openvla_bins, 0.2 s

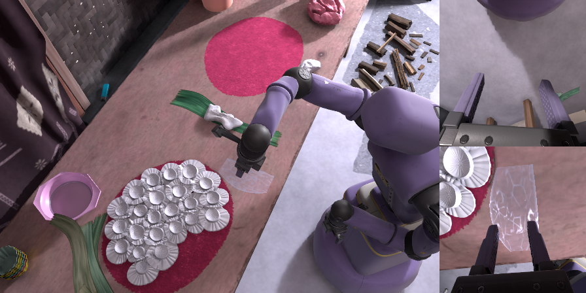R 63 56 978, -11 42 90, 47 -78 42, 35. L 381 284 1225, 11 53 84, 30 79 -53, 68. Camera 1725, -10 -53 -84

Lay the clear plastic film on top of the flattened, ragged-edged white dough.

130 132 137 122 137 123 131 128 128 128 128 128 128 255
